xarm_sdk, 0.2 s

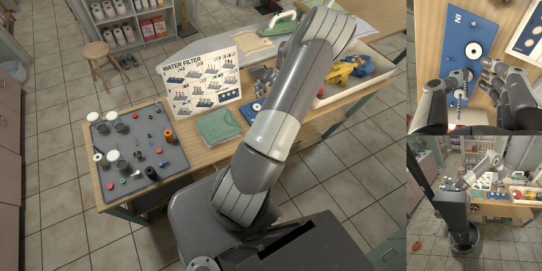R 484 -480 117, 10 2 -100, 96 24 10, 22, tips 0 -24 176, 30 22 178, 0 22 178, -30 21 178. Base. Head -26 60. Camera 0 127 894, 45 -22 -87, -44 -90 0
arm.set_servo_cartesian([484.0, -479.9, 116.9, 174.3, 0.4, 104.2])
arm.set_gripper_position(126)
arm.move_thumb(0.0, -23.7, 175.8)
arm.move_index(30.3, 21.6, 177.9)
arm.move_middle(0.0, 22.1, 178.4)
arm.move_ring(-30.3, 21.4, 177.8)
base.move(0.0, 0.0, 0.0)
head.move(-26.0, 59.9)

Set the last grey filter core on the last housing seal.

arm.set_servo_cartesian([491.3, -417.4, 124.7, 174.7, 0.0, 107.2])
arm.set_gripper_position(127)
arm.move_thumb(0.0, -24.1, 175.8)
arm.move_index(30.3, 21.0, 177.8)
arm.move_middle(0.0, 22.3, 178.4)
arm.move_ring(-30.3, 21.6, 177.8)
base.move(0.1, 0.0, 0.0)
